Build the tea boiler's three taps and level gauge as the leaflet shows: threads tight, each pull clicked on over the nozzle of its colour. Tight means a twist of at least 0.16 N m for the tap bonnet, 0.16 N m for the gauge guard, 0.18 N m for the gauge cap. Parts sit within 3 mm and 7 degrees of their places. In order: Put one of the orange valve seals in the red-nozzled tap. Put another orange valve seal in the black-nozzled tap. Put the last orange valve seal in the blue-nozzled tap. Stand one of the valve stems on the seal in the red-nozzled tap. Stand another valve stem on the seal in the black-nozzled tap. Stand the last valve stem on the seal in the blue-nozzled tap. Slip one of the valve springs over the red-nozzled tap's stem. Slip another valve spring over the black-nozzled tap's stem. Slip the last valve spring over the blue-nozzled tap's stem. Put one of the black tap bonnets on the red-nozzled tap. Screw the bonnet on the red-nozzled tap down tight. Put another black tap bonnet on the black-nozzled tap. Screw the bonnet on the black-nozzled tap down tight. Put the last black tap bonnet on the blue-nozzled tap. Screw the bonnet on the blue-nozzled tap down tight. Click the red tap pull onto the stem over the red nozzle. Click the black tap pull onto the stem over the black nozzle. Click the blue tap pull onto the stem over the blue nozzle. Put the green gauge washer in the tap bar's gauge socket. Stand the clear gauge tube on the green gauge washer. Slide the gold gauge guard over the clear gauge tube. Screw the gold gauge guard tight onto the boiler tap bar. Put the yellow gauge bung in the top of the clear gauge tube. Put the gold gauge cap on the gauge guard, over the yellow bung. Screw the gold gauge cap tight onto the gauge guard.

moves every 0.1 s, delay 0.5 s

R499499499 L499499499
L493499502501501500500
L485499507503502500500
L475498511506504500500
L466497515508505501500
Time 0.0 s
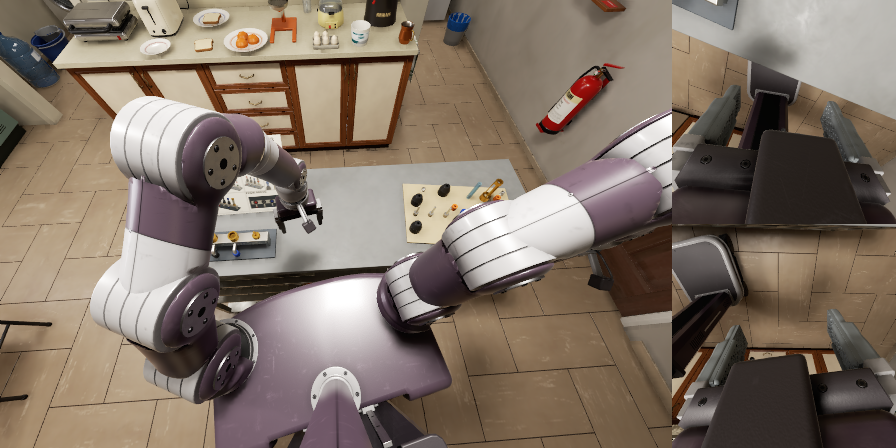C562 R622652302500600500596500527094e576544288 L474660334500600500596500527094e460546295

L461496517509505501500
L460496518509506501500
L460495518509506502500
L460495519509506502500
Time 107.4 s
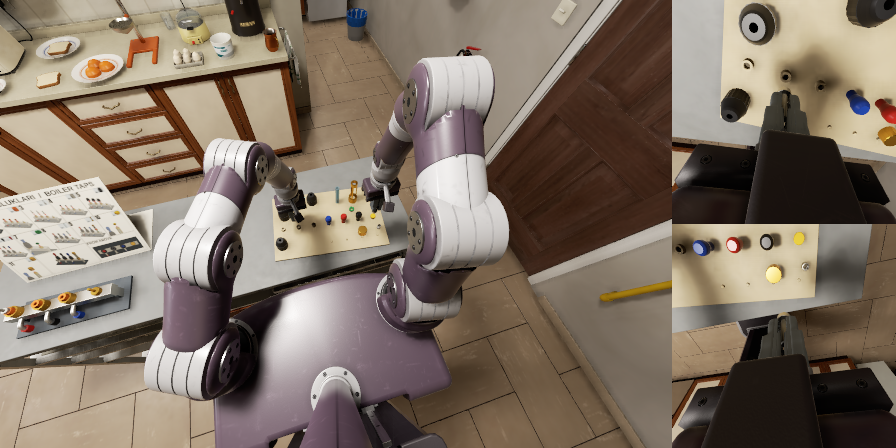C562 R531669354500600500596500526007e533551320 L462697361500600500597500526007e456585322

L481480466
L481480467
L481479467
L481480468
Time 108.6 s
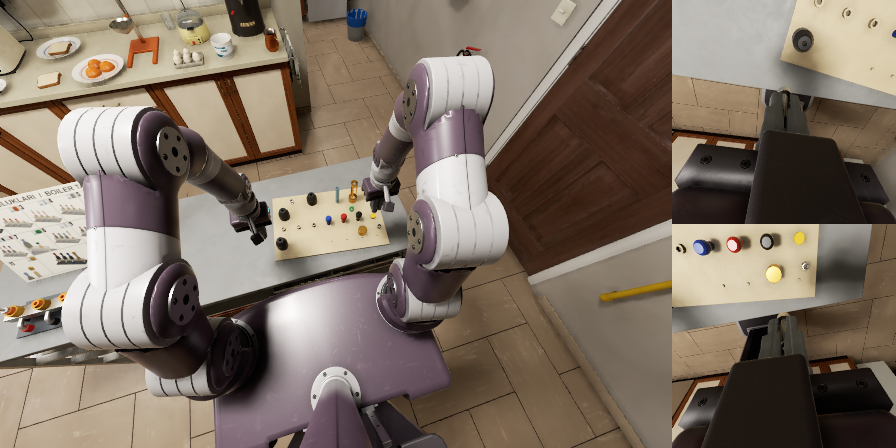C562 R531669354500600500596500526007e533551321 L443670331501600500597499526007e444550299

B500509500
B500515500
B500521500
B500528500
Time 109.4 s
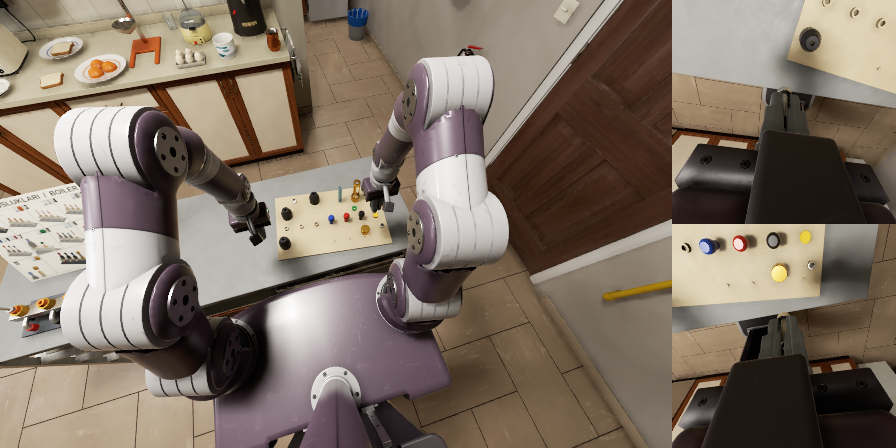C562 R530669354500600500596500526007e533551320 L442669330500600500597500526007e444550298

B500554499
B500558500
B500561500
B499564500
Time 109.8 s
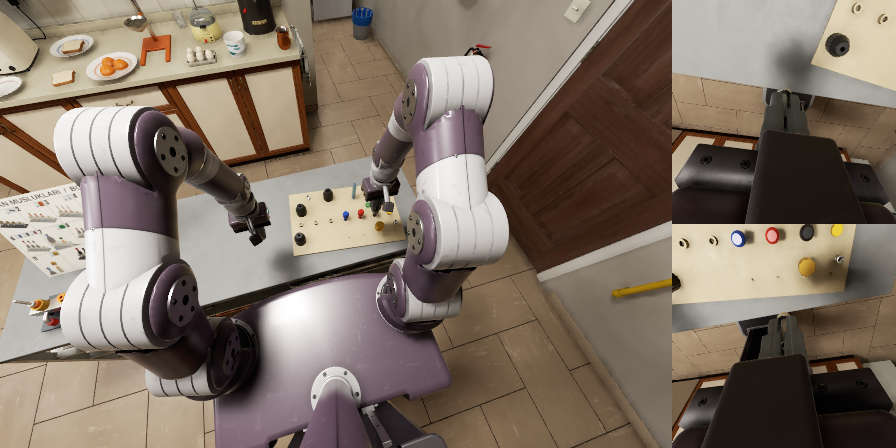C562 R530669354500600500596500526007e535551321 L443670330500600500596500526007e446550299

B499568500
B499570500
B500571500
B500572499
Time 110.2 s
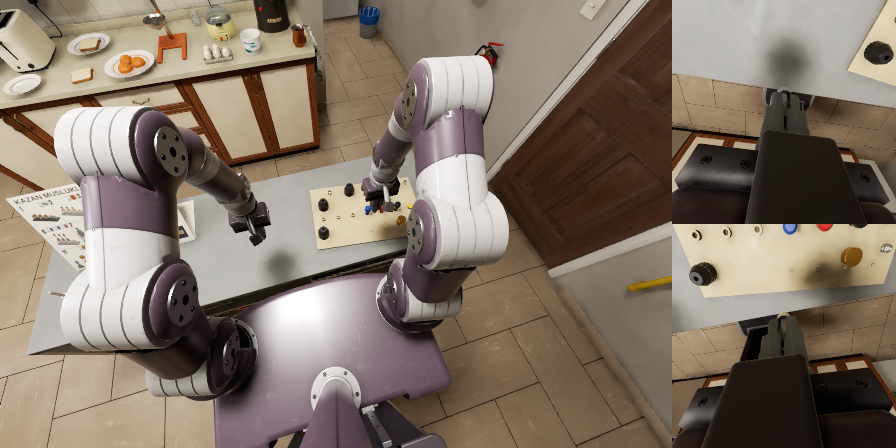C562 R530669354500600500596500526007e536551321 L443669330500600500597500526007e447550299

B499572499
B499572500
B500572500
B500571500
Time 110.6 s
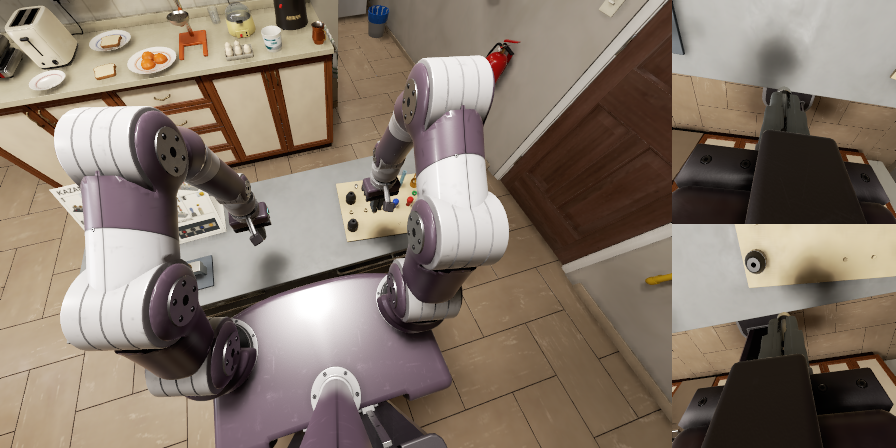C562 R530669354500600500596500526007e536551322 L443669330500600500596500526007e447550299

B499569500
B499567500
B500563499
B500559499
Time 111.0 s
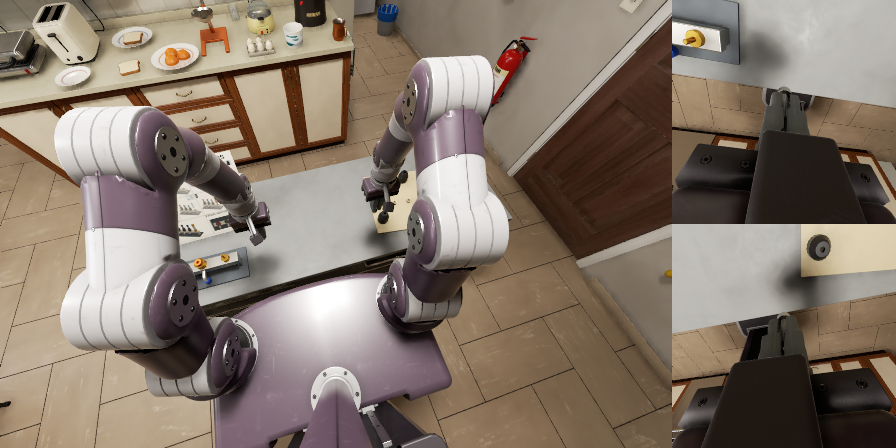C562 R531669354500600500596500526007e537551322 L443669330500600500597500526007e448550299

B500556500
B499552500
B499547500
B500542500
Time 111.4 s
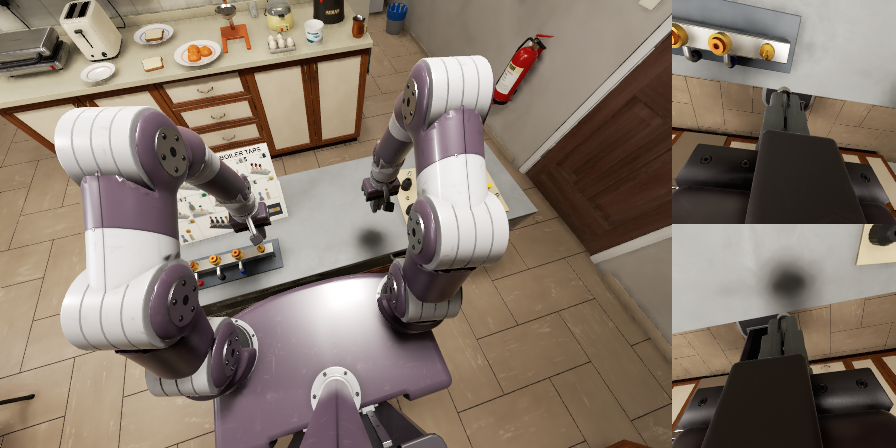C562 R531669354500600500596500526007e537551322 L443670330501600500597500526007e448550299

B500537500
B500531500
B500525500
B500519500
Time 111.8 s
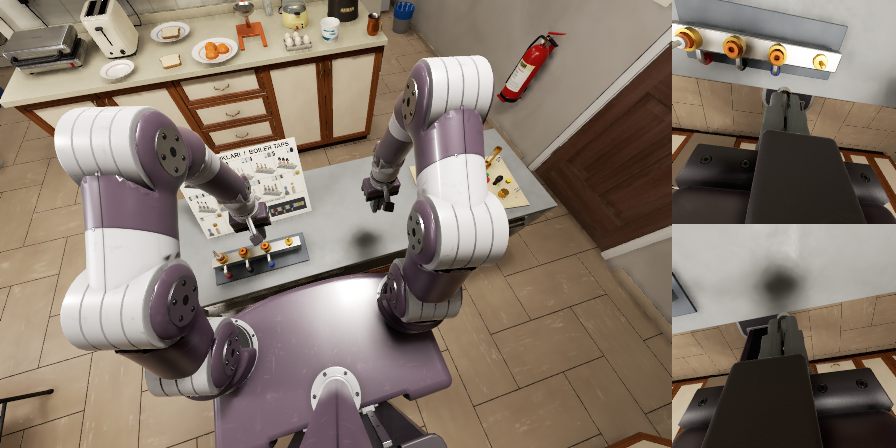C562 R531669354500600500596500526007e536551321 L443670330501600500597499526007e447550299

B500513500
B500507500
hold
hold
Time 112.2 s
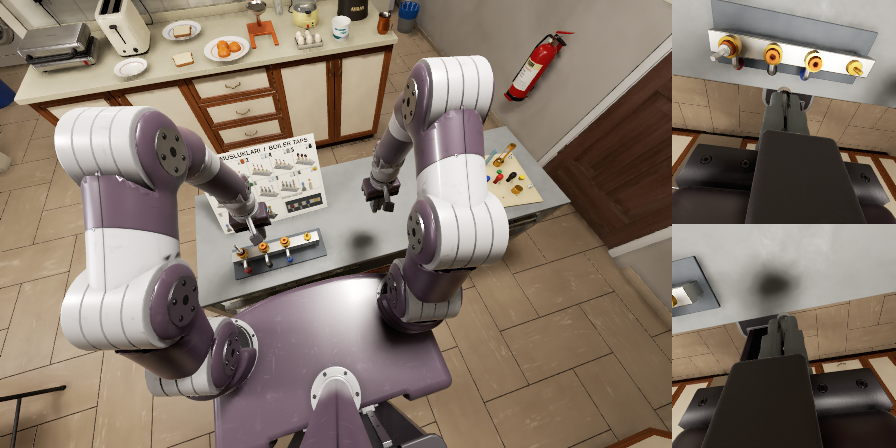C562 R531669354500600500596500526007e535551321 L443670330501600500597499526007e446550299

hold
hold
hold
L499500499
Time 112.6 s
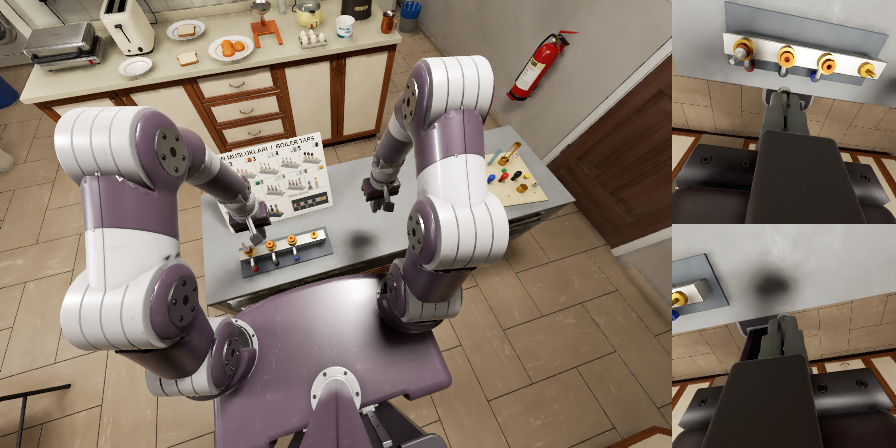C562 R531669354500600500596500526007e534551321 L443670330501600500597499526007e445550299

L499505501
L499512503
L498518505
L497523506
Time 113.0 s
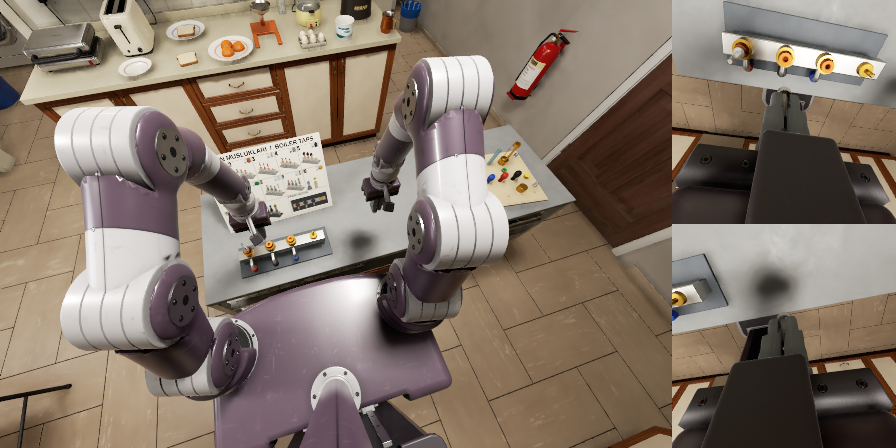C562 R530669354500600500596500526007e533551320 L443669330500600500597500526007e444550298

L497525506
L498525504
L499520501
L500513499
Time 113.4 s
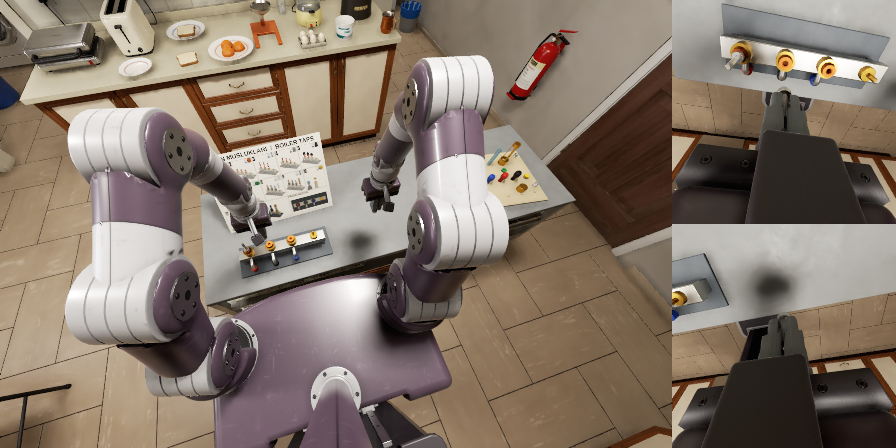C562 R530669354500600500596500526007e533551321 L443673332500600500597500526007e444552301

L500506499
hold
L500499499501499500500
hold
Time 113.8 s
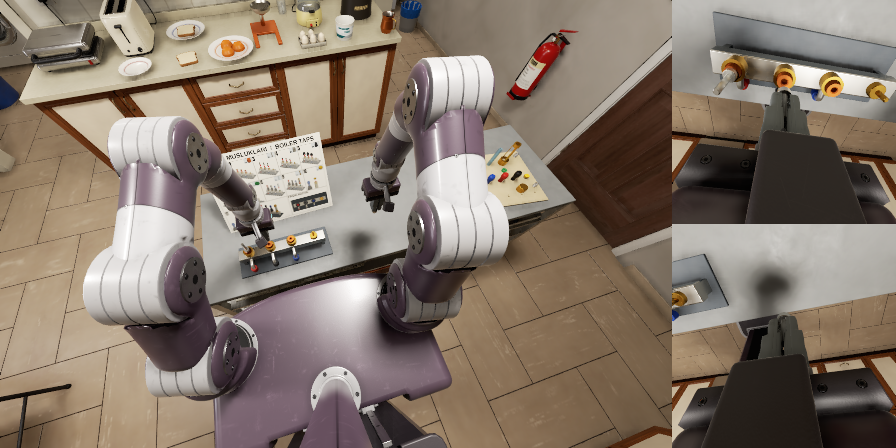C562 R531669354500600500596500526007e533551320 L442685334500600499596500526007e443561308

hold
hold
L500500498500501501500
hold
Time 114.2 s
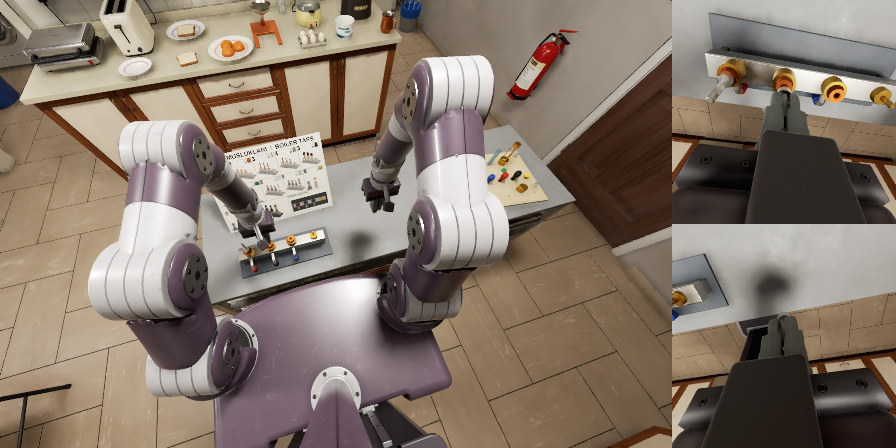C562 R531669354500600500596500526007e533551320 L442687334500600500596500526007e443564310

L500501499
L500501500
L500502499
L500503499
L500504499
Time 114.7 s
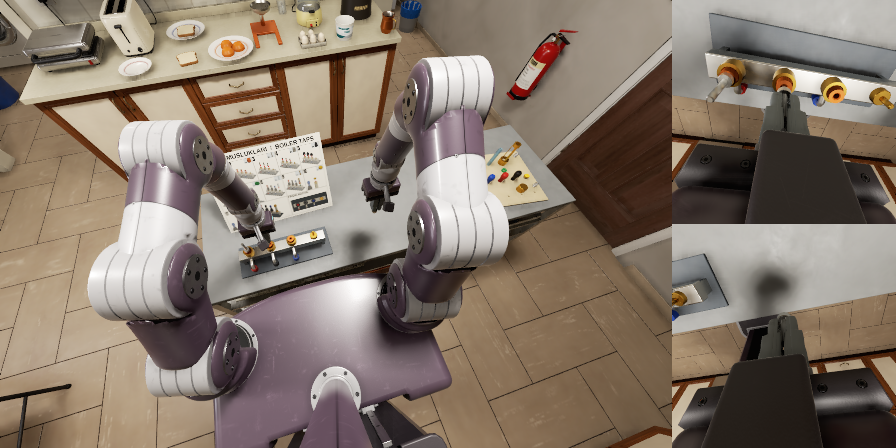C562 R531669354500600500596500526007e533551320 L442687334500600500596500527007e443564310

L500503499
L500503499
L500503499
L500503499
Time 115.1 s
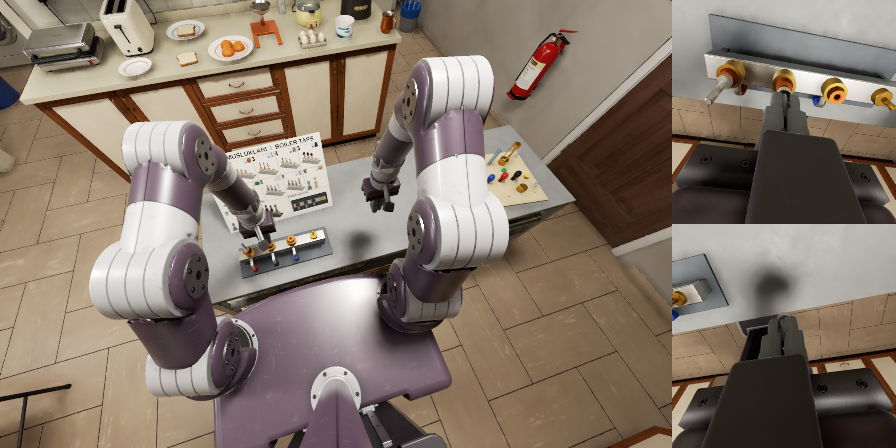C562 R531669354500600500596500526007e533551320 L442688334500600500596500526007e443565311

L500503499
L500503499
L499502499
L500499499
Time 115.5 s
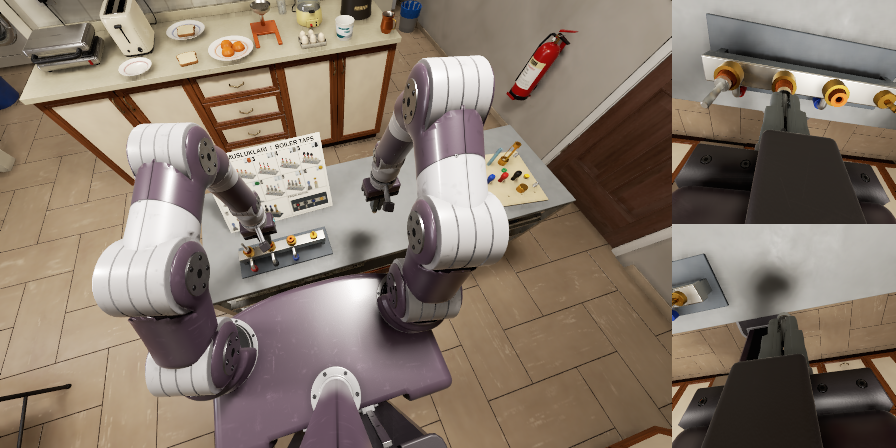C562 R531669354500600500596500526007e533551320 L442690334500600500596500526007e443567312

hold
hold
hold
hold
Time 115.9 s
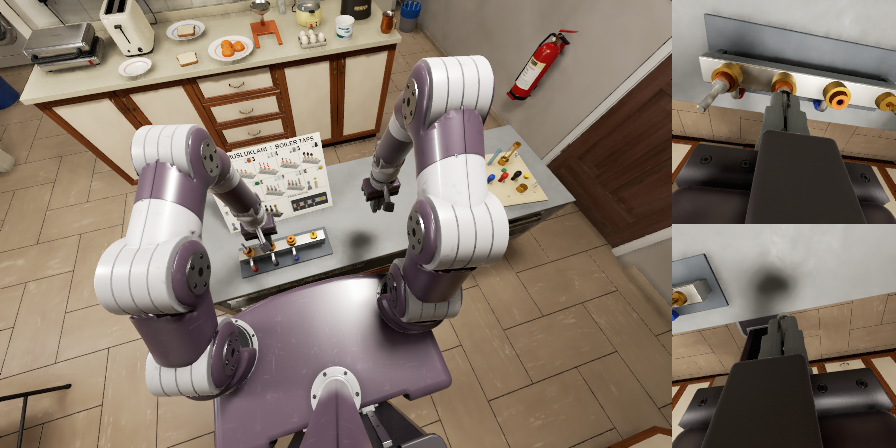C562 R531669354500600500596500526007e533551320 L442691334499600500596500526007e443568312

hold
L499499499500500500517
hold
hold
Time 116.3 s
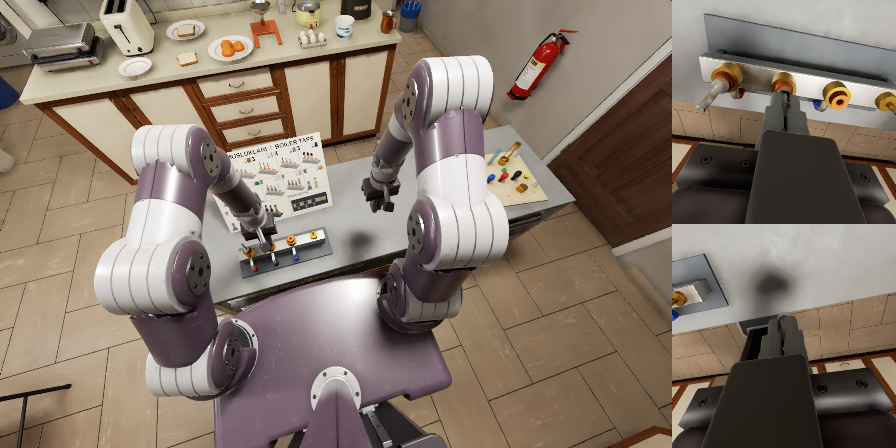C562 R531669354500600500596500526007e533551320 L442691334500600500596500526007e443568312

hold
L500495498
L500488498
R496499498 L500479499
R489500496 L500470500500499500504
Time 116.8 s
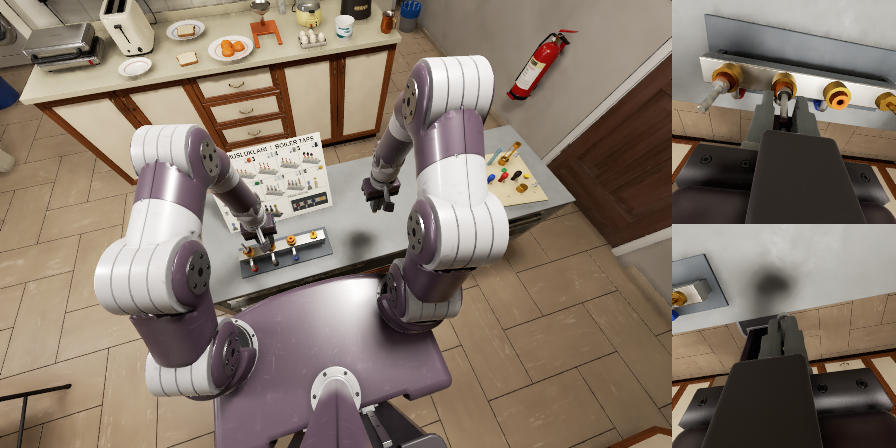C562 R531669354500600500596500526007e533551320 L442691334500600500597500526024e443568312

R480500495 L496468498
R472501493 L490471495
R468501492 L482478492
R467502492 L474483490
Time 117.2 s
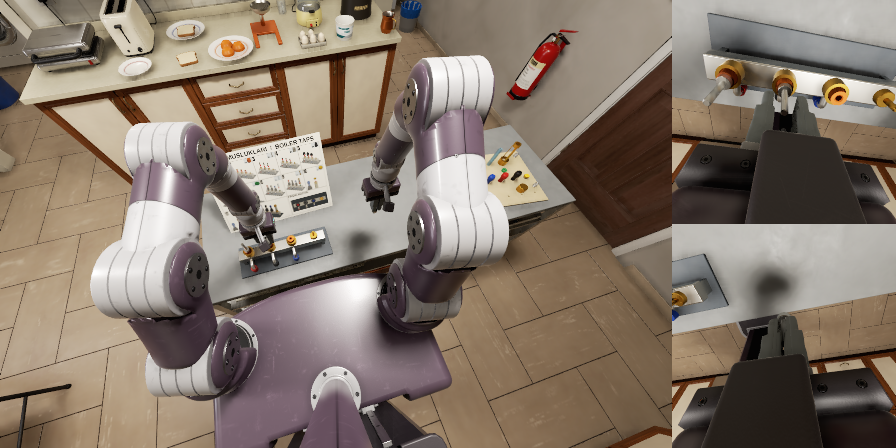C562 R530669354500600500596500526007e533551320 L442688334500600500596500526024e443566311

R467502492 L470487488
R467501491 L469489488499500500503
R468501492 L469492488
R468502492 L468495488500500500495
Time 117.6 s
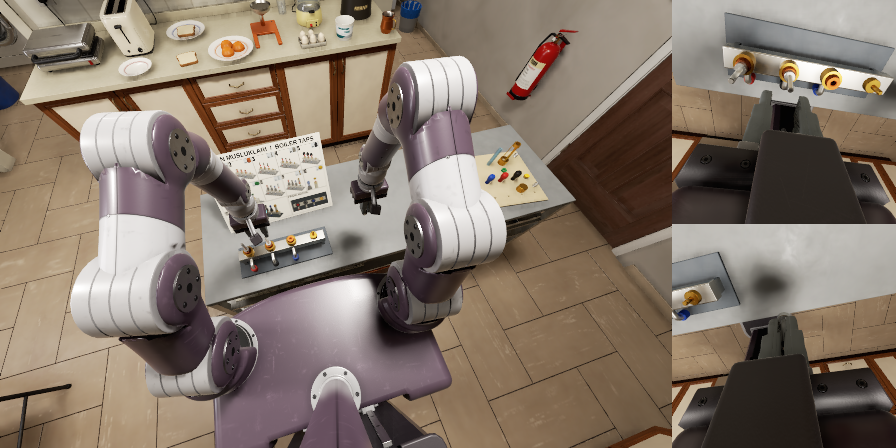C562 R521670352501600500596500526007e528551320 L439675333500600501596500527028e442556304

R468502492 L467498488
R468502493 L467499488
R468502493 L467500488
R469502493 L467500489
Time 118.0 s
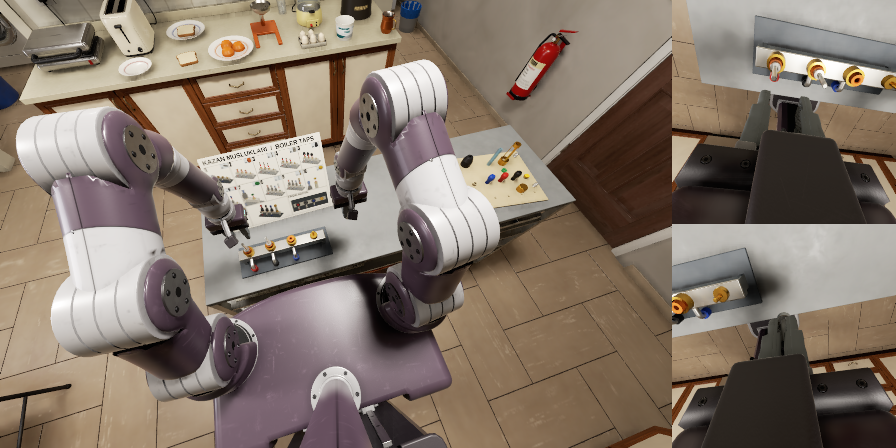C562 R507671349501600500596499526007e520552319 L426670328500600500596500527031e435551298

R469502492 L471500490
R468502492 L478499492
R468504493 L487499495
R469508493
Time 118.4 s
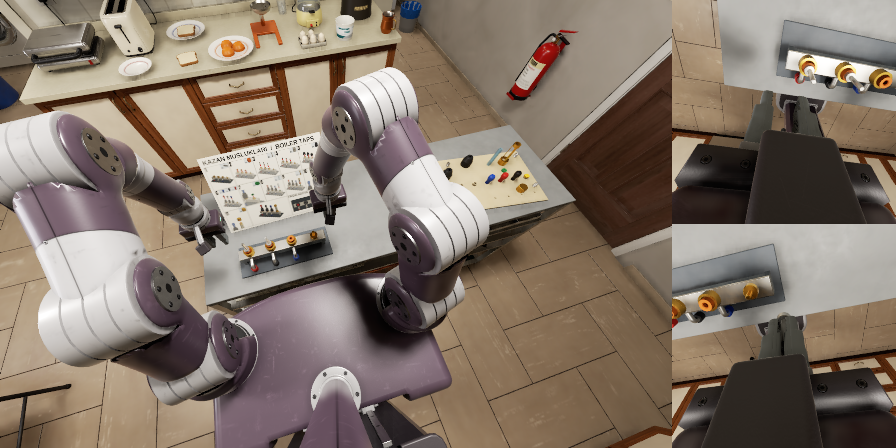C562 R492672346501600500596499526007e511554317 L412669324501600500596499527026e427550294

R470511493 L500499499
R471512493 L501499499
R475514493
R480518494
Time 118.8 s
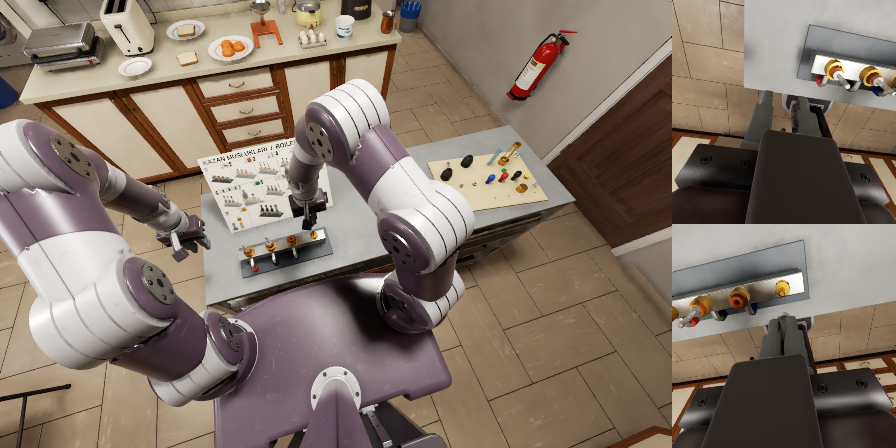C562 R478673343501600500596499526007e503556316 L401669320501600500596499527026e420551292

R488519496
R496517498
R501511499
R501504500
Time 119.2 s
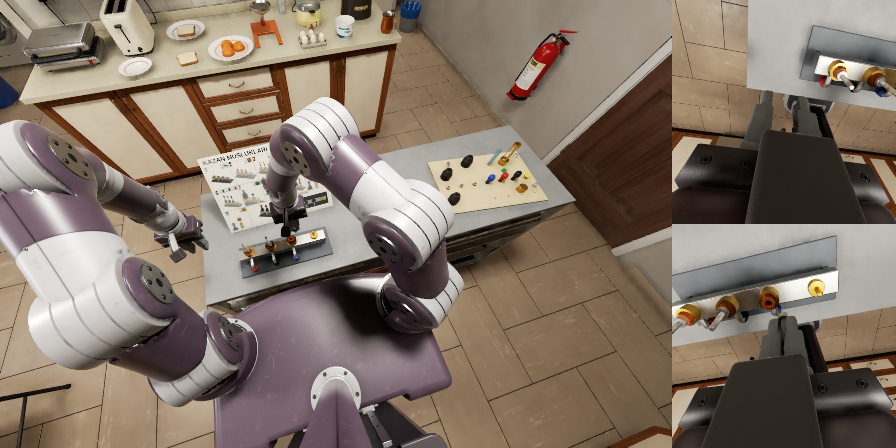C562 R465679341501600500596499526007e494562315 L400669320500600500596500527026e419551291

R501500500
R501499499
hold
hold
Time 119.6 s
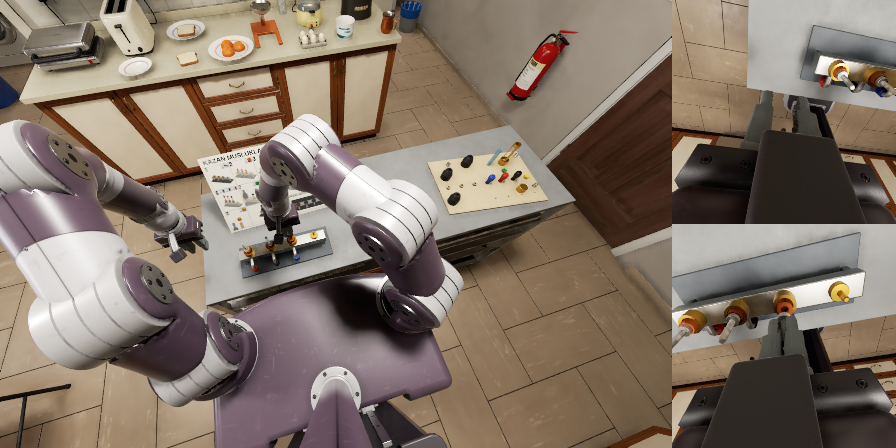C562 R460687339501600500596499526007e489569316 L400669320500600500596500527026e419551291

hold
R503499500 L503499500
hold
hold
hold
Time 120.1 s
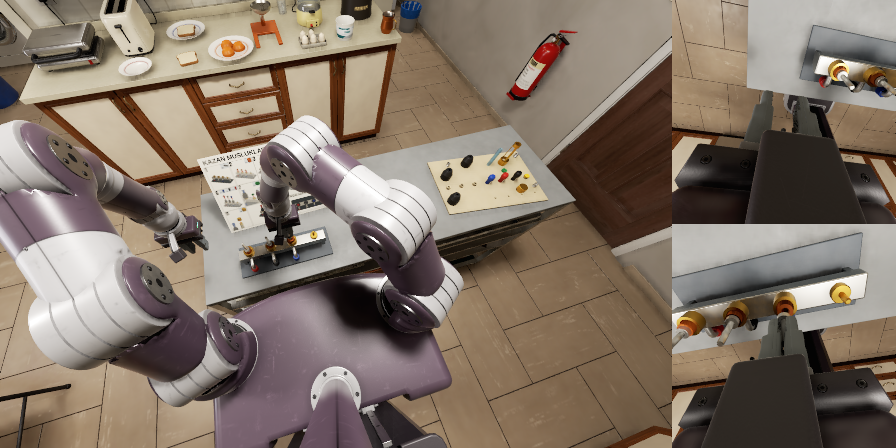C562 R460687339500600500596500526007e488570316 L400669320500600500596500527026e419551291

hold
R501499500501499500500
R501500500
R501501499
R501502499
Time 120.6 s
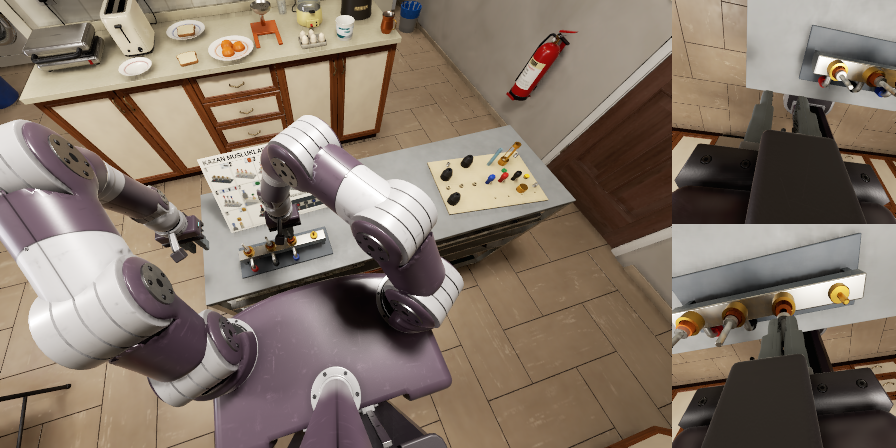C562 R461687340500600500596500526007e488570316 L401669320500600500596500527026e419551291

R501502499500500501500
R501503499
R502503499
R502503500
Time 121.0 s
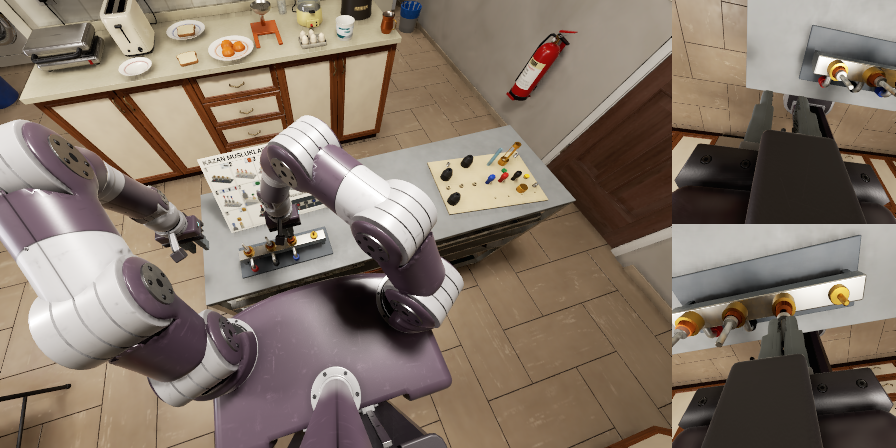C562 R461687340500600500596500527007e488570316 L401669320500600500596500527026e419551291

R501503500
R501503499
R501503499
R501503499
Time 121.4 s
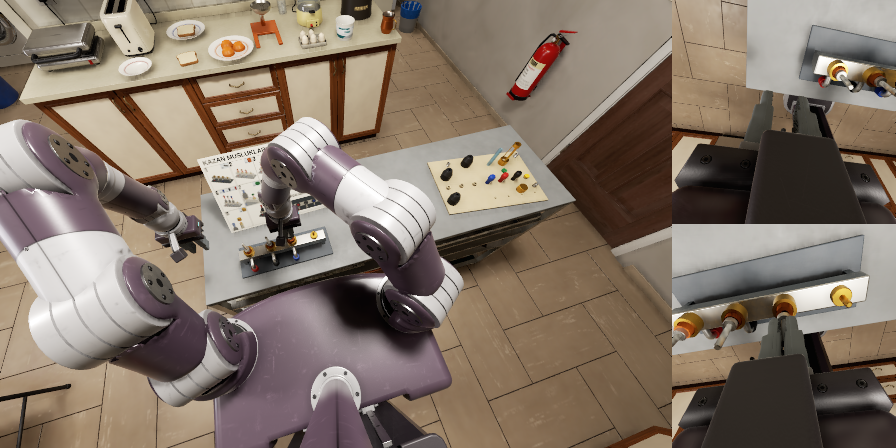C562 R460689340500600500596500527007e488571317 L401669320500600500596500527026e419551291

R501503499
R501503499
hold
hold
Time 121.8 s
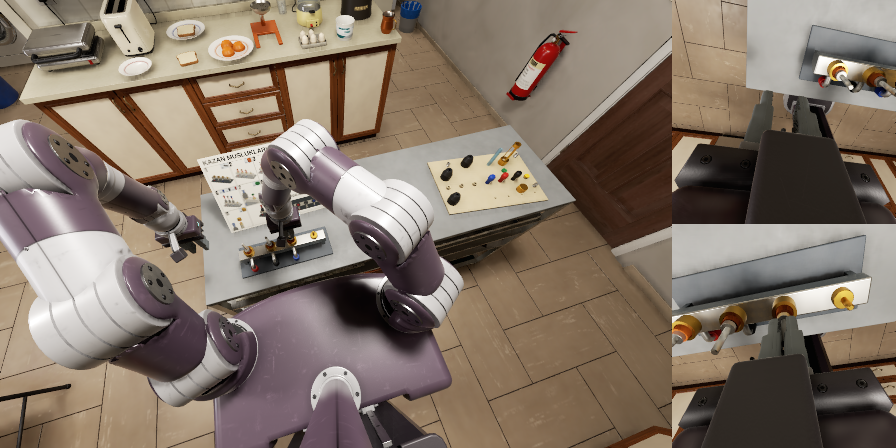C562 R461691340500600500596500527007e487573317 L401669320500600500596500527026e419551291

hold
R501499500
hold
hold
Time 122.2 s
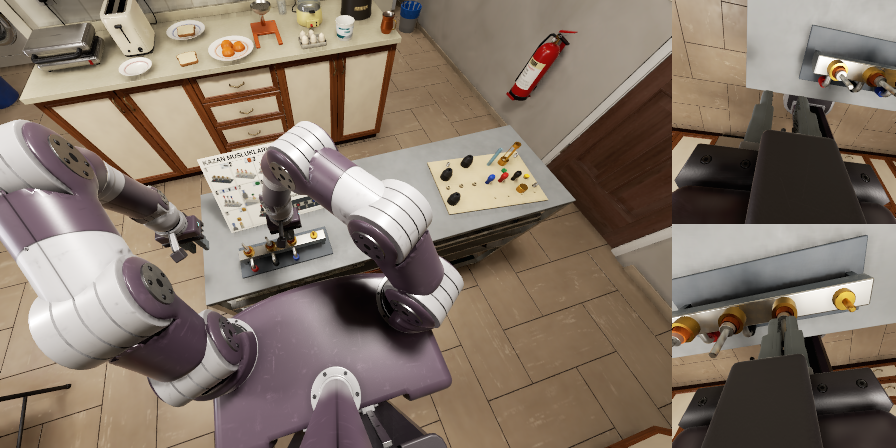C562 R460692340500600501596500527007e487574317 L401669320500600500596500527026e419551292

hold
R501500499500500500517
hold
hold
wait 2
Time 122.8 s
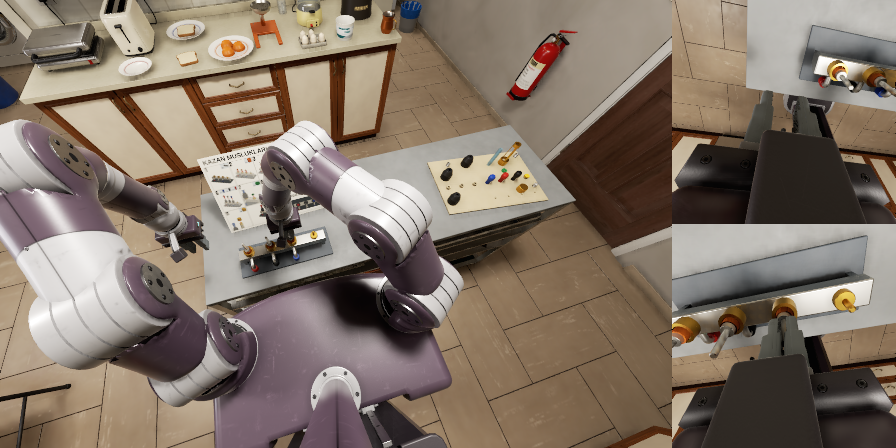C562 R460692340500600500596500527007e487573317 L401669320500600500596500527026e419551291

R502493499
R502485498
R502476498500500500505
R502468499
R508468502 L504499501
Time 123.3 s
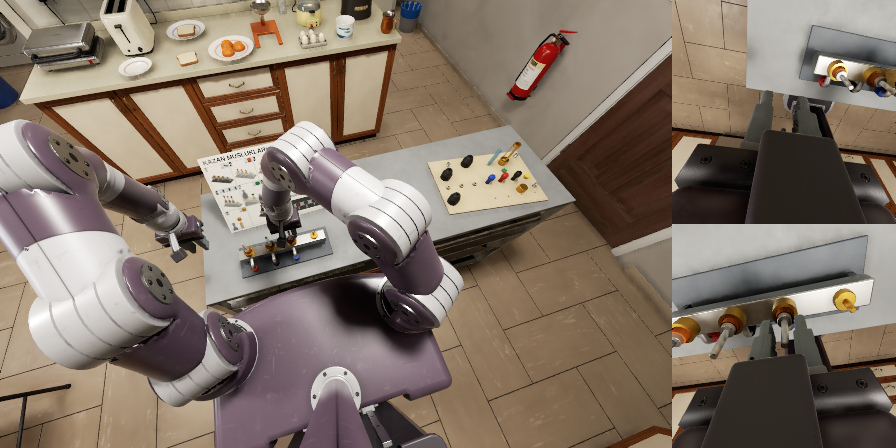C562 R460692340500600500596500527024e487574317 L401669320500600500596500527026e419551291

R517474504 L509499504
R527482506499501499500 L514500507
R534487508 L517500509500500501504
R536490509500500500503 L518499509
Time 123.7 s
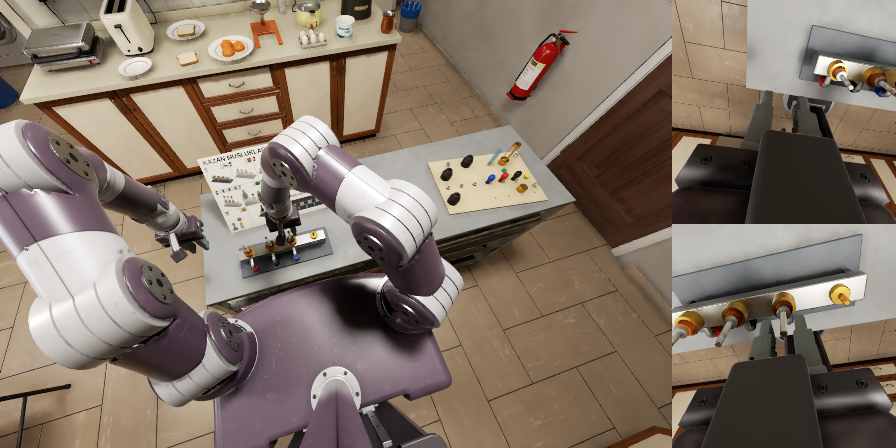C562 R461686339500600500596500527028e489569316 L401669320500600500596500527026e419551291

R537492510 L519499509
R538495510500500499496 L519499509
R538499510500500499497 L519499509
R538501510 L518499510
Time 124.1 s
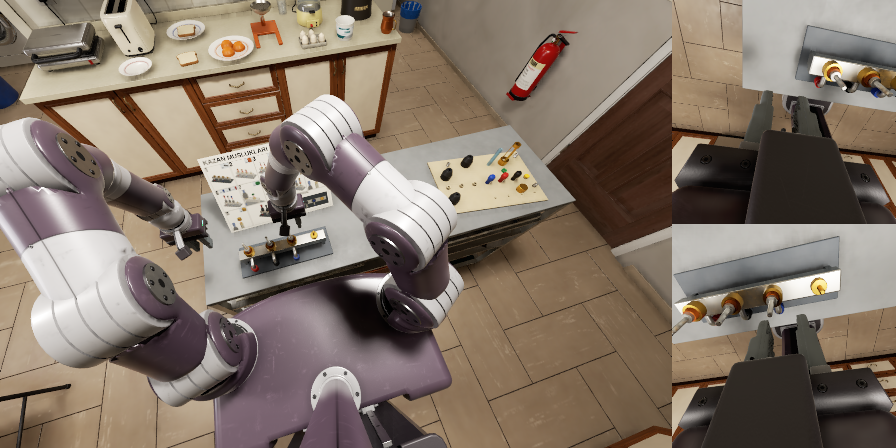C562 R467675341500600500596500527029e496560314 L404669322500600500596500527026e421551293

R538501511 L518499510500500499503
R538502511 L518499509
R538502511 L518499509500500500496
R538502510 L518499509
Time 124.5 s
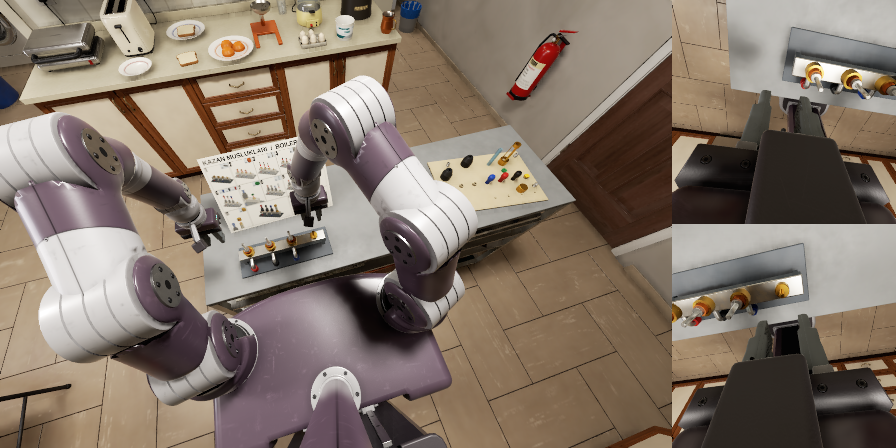C562 R482671346499600500596501527027e506555316 L411669326499600500596501527030e426551295

R537502510 L518499509
R537501511 L518499509
R537501511 L518499509
R531501509 L515500508
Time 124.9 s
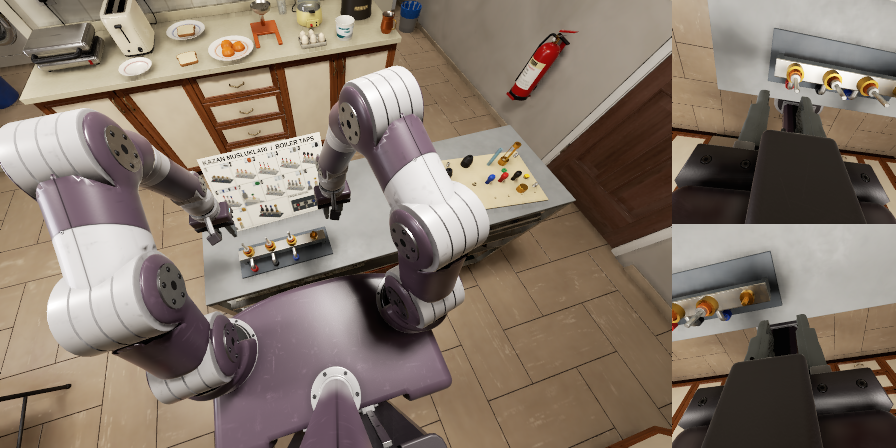C562 R499672350499600500596501527029e514554320 L419669331500600499596500527033e430552298

R523501506 L511500505
R513500503 L506499502
hold
hold
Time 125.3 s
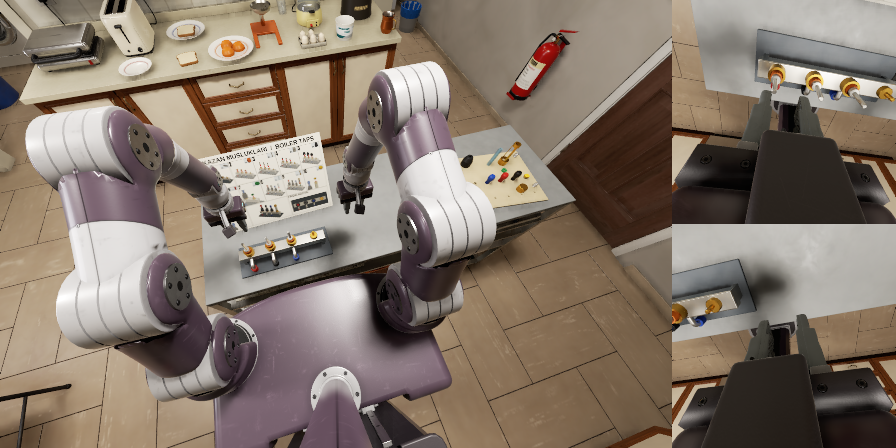C562 R514673355499600500596501527029e524554323 L427669335499600499596501527029e435552300

R500499499
hold
hold
L499500499
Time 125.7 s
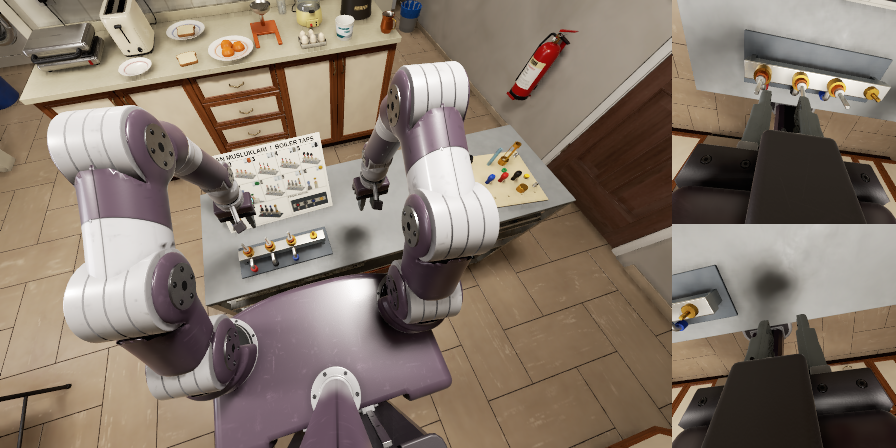C562 R524674358499600500596501527029e529555325 L431669338499600499596501527029e437553301

hold
hold
hold
B500498500
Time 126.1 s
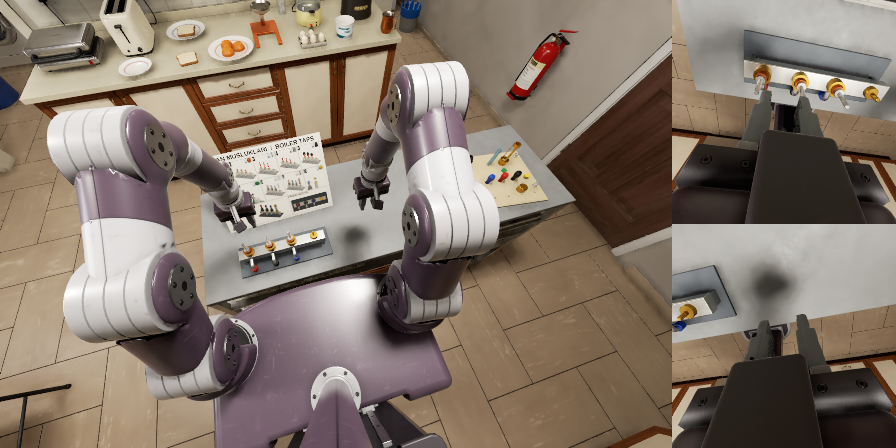C562 R525674358500600500596500527029e530555325 L432669338500600499596501527029e438553301

B500494500
B500488500
B500481500
B500475500
B500470500
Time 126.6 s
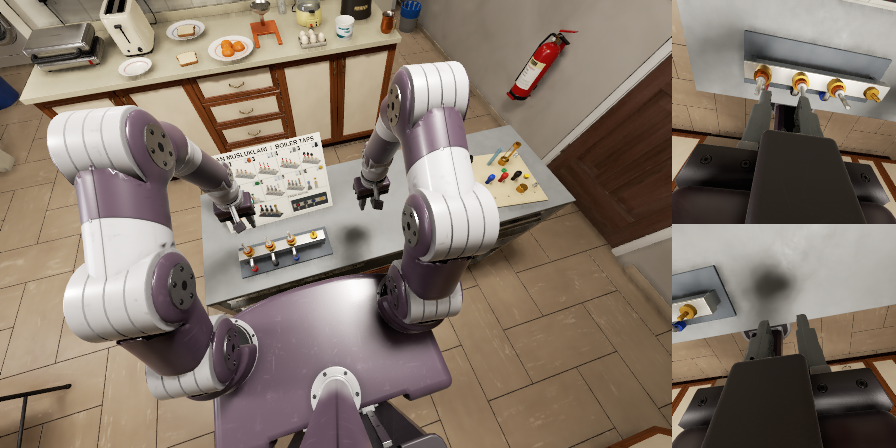C562 R525674358500600500596500527029e529555325 L431670338500600499596501527029e437553302

B500465500
B500460500
B501455500
B501450500
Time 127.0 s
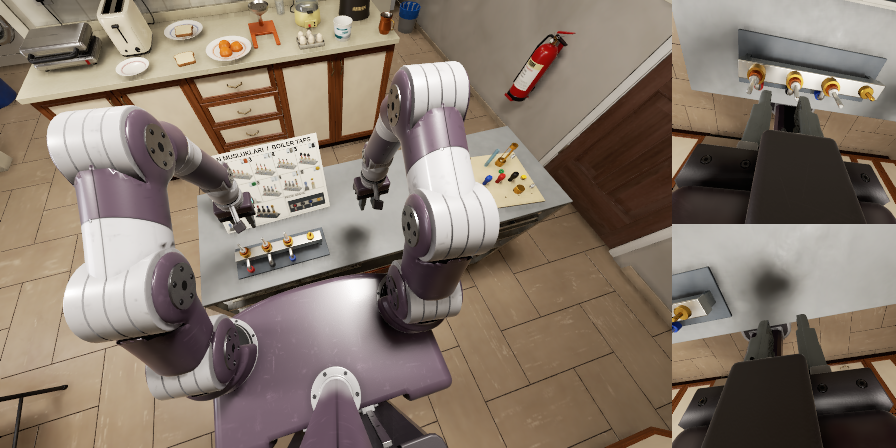C562 R525673359500600500596500527029e531555326 L432670338500600499596500527029e439553302

B500446500
B500442500
B500439500
B500436501
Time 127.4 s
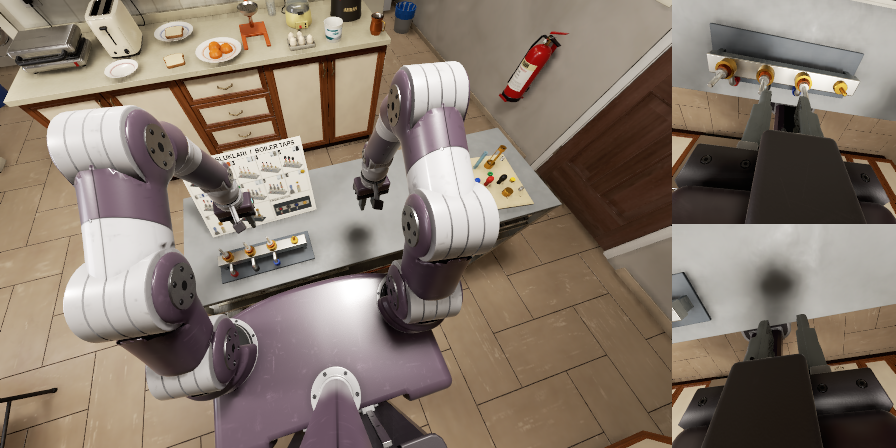C562 R525674359500600500596500527029e530555325 L432670338500600499596500527029e438553302

B500433501
L500499499 B501430500
B501429500
B500428500
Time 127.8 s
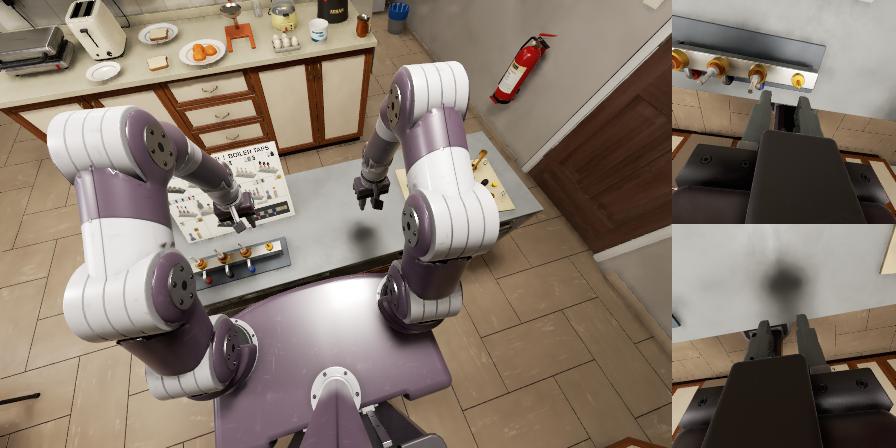C562 R525674358500600500596500527029e530555325 L431670338500600499596500527029e438553301

B500427500
B500427500
B500427500
B500429500
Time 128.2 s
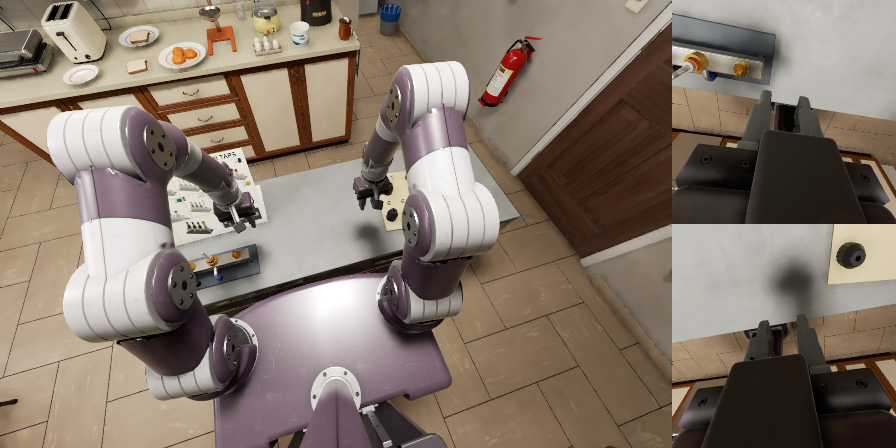C562 R525674359500600500596500527029e530555326 L431669338500600499596500527029e438553302

B501430500
B501431500
B500433500
B500436500
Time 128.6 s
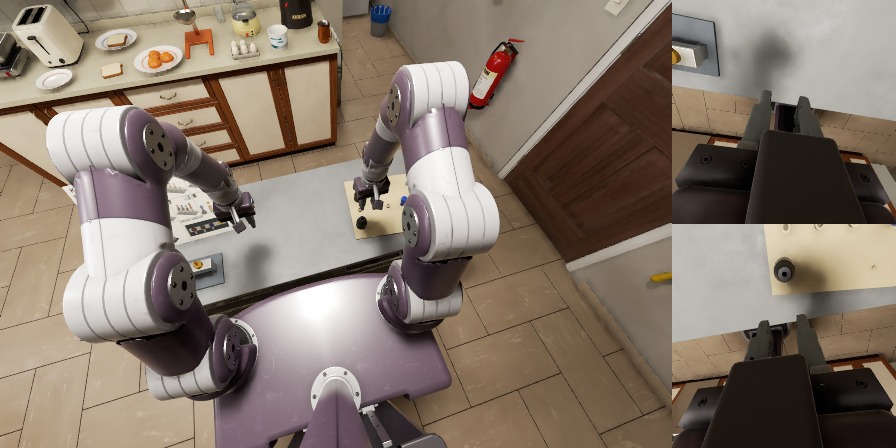C562 R525674358500600500596500527029e530555325 L431669338500600499596501527029e437553301

B500439500
B500443500
B501447501
B501452501
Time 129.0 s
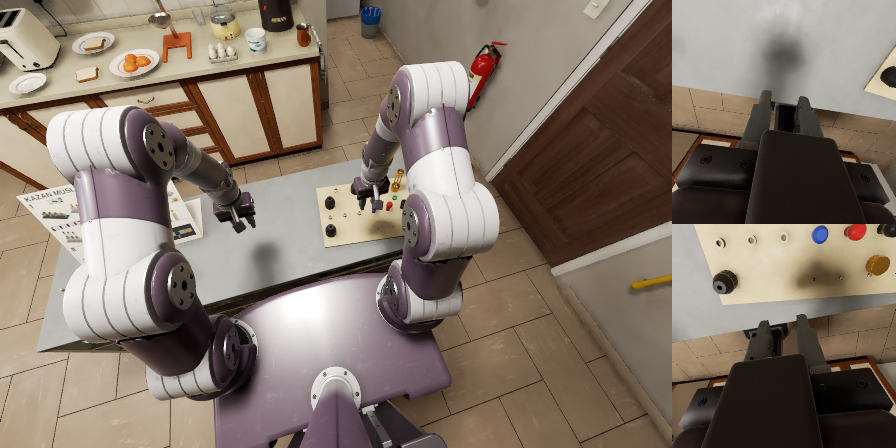C562 R525674358500600500596500527029e529555325 L431669338500600499596501527029e437553301

B500456500
B500460500
B500466500
B500472500
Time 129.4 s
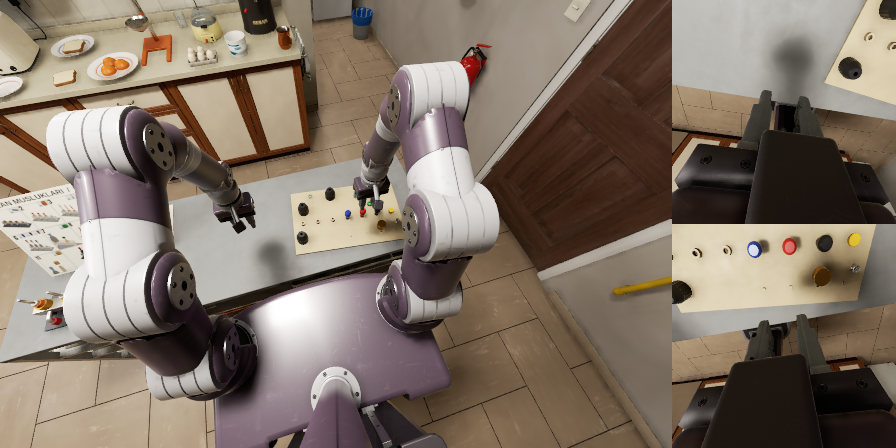C562 R525674358500600500596500527029e529555325 L431669338499600499596501527029e437553301

B500477500
B500482500
B500489500
B500495500
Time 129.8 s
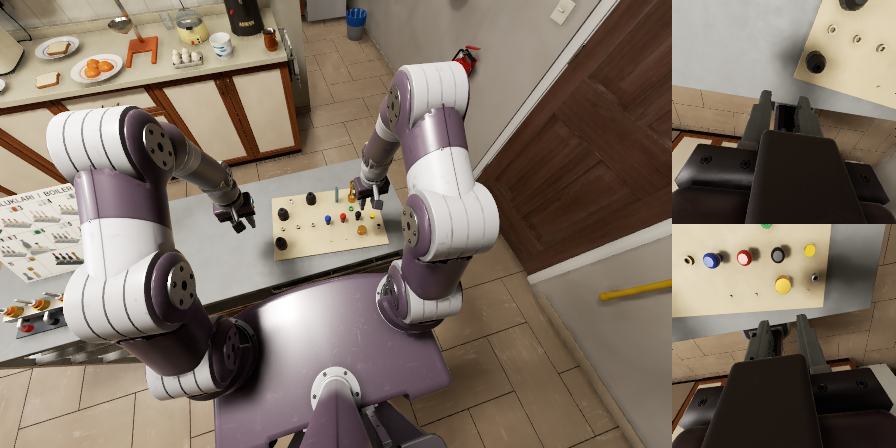C562 R525674358500600500596500527029e529555325 L431669338499600499596501527029e437553301

hold
hold
hold
hold
